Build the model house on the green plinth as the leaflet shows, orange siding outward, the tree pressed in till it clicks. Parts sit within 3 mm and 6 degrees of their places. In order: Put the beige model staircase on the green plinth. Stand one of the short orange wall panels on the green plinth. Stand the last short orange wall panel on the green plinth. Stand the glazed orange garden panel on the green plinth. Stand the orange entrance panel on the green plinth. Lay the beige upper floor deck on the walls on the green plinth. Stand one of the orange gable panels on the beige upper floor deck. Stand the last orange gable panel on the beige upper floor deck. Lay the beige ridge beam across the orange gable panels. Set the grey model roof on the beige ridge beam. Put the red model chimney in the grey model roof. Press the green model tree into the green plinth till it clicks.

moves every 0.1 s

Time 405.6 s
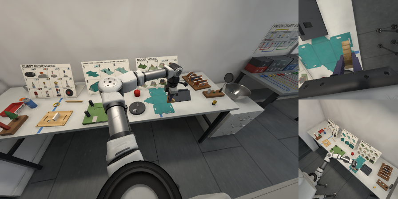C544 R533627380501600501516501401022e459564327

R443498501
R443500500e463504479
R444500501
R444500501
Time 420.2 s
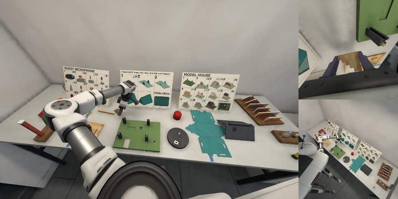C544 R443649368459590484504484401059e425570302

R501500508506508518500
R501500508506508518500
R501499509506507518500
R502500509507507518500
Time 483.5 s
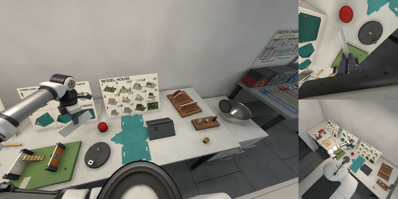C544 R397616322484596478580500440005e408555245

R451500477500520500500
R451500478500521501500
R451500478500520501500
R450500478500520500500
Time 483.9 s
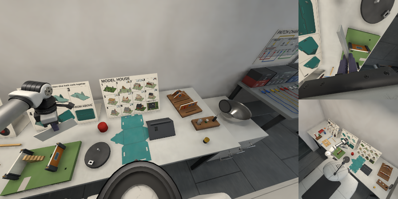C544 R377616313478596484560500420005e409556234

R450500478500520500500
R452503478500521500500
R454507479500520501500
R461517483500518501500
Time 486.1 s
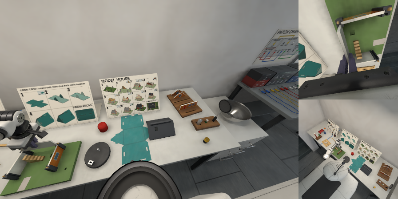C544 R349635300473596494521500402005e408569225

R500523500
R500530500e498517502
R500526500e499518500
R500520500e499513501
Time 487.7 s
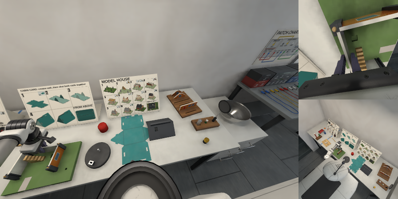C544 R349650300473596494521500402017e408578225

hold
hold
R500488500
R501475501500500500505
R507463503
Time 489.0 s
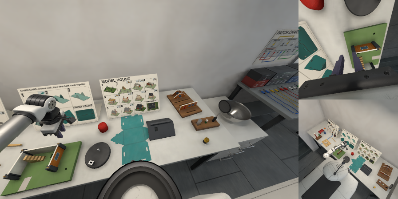C544 R384626313477597495523500403026e409563227

R556501520501499498500e498498516
R555500520501499497500e497498519
R555501521500499497500
R554500521500499497500
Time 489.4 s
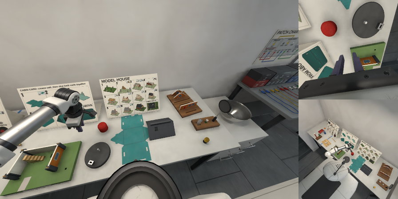C544 R406626322480598495524500403026e407562234

R554501520500499498500
R554500520501499498500
R555500520501499498500
R555500520501499498500
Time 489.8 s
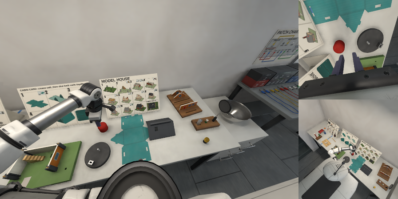C544 R428626330482598495526500403026e407561247

R555501520500499497500
R555500521
R555500521500499498500e507503546
R555500520501499498500
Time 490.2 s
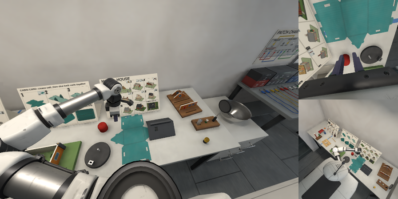C544 R448626338484599495527500404026e409561264

R554500520501499497500
R554500520
R554500521501499498500
R555501521501499498500
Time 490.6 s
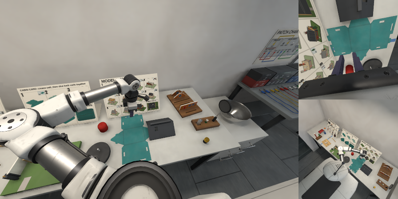C544 R470626346487599496528500404026e415561283

R555500521501499498500
R555500520501499498500
R554500520501499498500
R554501520
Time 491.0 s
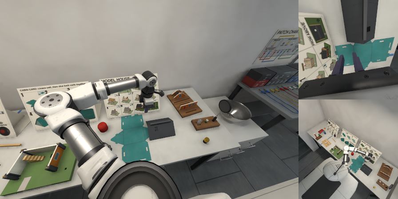C544 R495626355489599497530500405026e426562302

R554500521500500497500
R555500521501499497500
R555500521
R555500521501499498500e542506532
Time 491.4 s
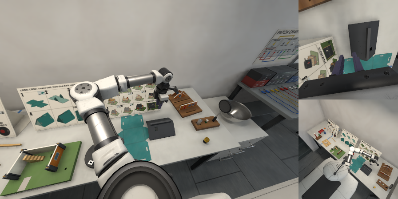C544 R517626364492600497531500405026e442563317

R555500521e543508529
R554500521501499498500
R555500520502499498500
R555500520502499498500
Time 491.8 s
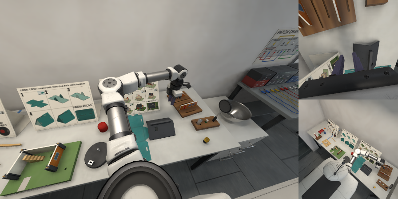C544 R537626371494600498532500405026e461565328

R554500521501500498500
R554500521501499498500
R554500521501499498500
R555500521502499498500
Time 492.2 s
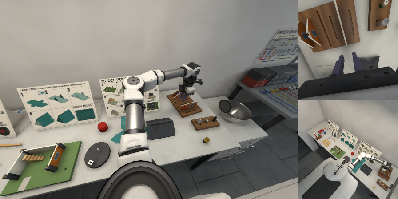C544 R561626380497600498534499406026e483567335

R553503521502499498500
R547513519501499498500
R537523515501500498500
R521528509
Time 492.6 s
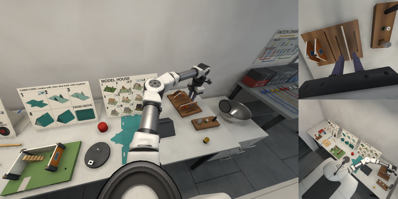C544 R579632387499600499534499406026e504571336

R508525505
R500515502
hold
hold
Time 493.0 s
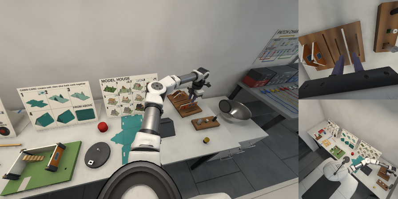C544 R580638388500600500534500406026e507575336

hold
R500509501
R500519501500499500495
R500526501
R500526500500500500494
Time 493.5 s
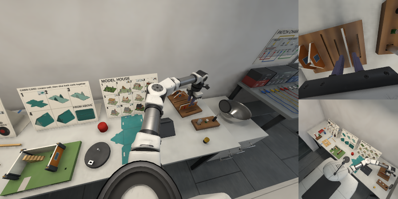C544 R580644388499600500535500406021e507578336

R500524500
R500520500
R500513500
hold
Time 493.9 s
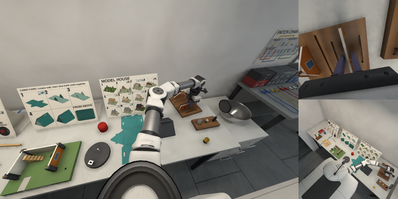C544 R580652388499600500535500406020e508582336

hold
R500499500500500499480
hold
R500500500500500500500
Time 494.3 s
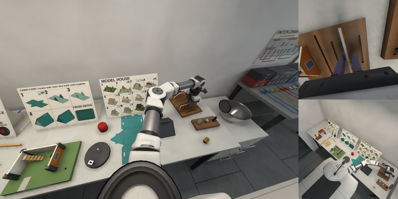C544 R580652388500600500535500406017e507582336

R500500500
hold
hold
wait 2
R500491500
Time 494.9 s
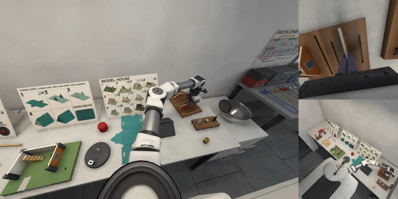C544 R580652388500600500535500406005e507582336

R500480500
R500468500
R500464500
R500466500
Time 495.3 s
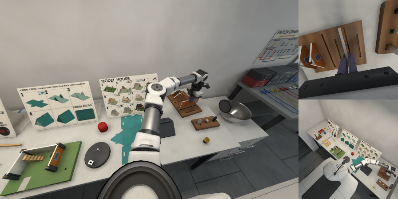C544 R580639388500600500535500406005e506576336

R500474500
R500485500
hold
hold
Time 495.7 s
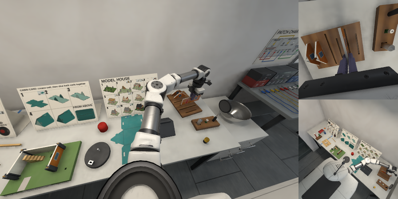C544 R580634388500600500535500406005e506573336

hold
R501495491
R503488482
R505482474
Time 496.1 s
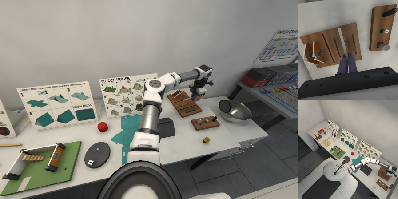C544 R581631383500600500535500406005e505571336

R506480471
R506483473
R504487480
R502493488
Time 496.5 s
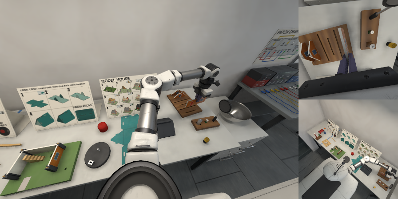C544 R583625374500600500535500406005e501567336

hold
hold
hold
B500501501
B499505504
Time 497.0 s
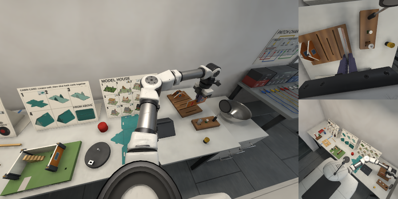C544 R583625373500600500535500406005e501566335

B499511508
B499518512
R499499500 B498524516
B497529519
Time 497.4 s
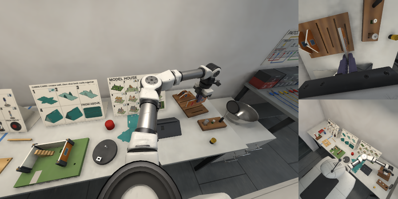C544 R583625373500600500535500406005e503566336

B497533522
B497537525
B496541528
B495543530
